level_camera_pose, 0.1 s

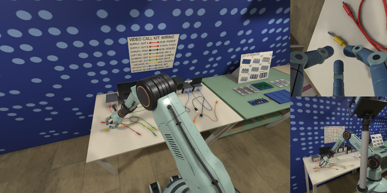R -268 664 383, -68 73 -11, 72 69 11, 20, tips 0 -18 147, 16 9 147, -15 9 147. Base. Head -14 44. Camera 731, 0 69 72, 100 0 0
R433666346432573489572569511020t500500500i500500500m500500500 B500500500 E500500

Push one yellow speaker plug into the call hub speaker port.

R433666343430569484568572515020
